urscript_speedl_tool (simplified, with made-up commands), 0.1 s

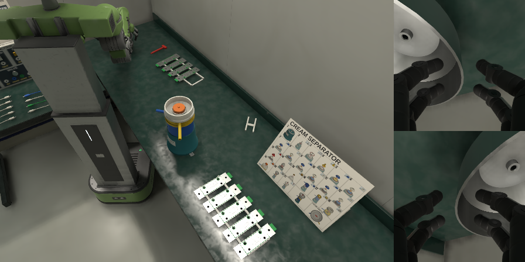R -520 1015 1787, -1 91 42, -100 0 -1, 40, tips 19 -28 147, 18 28 147, -18 27 147, -18 -28 147. L -734 1014 1785, 0 91 42, -100 0 -1, 40, tips 19 28 147, 18 -28 147, -18 -28 147, -18 27 147. Base. Camera 1919, -2 77 64, 100 2 0

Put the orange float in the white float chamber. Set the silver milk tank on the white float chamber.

right: speedl(in_tool([0.015, 0.002, 0.055, 0.00, 0.00, 0.00]), a=5)
right: rq_move(174)
right: set_thumb([0.000, 0.000, 0.000])
right: set_index([0.000, 0.000, 0.000])
right: set_middle([0.000, 0.000, 0.000])
right: set_ring([0.000, 0.000, 0.000])
left: speedl(in_tool([0.013, 0.007, 0.057, 0.00, 0.00, 0.00]), a=5)
left: rq_move(174)
left: set_thumb([0.000, 0.000, 0.000])
left: set_index([0.000, 0.000, 0.000])
left: set_middle([0.000, 0.000, 0.000])
left: set_ring([0.000, 0.000, 0.000])
set_base([0.000, 0.000, 0.00])
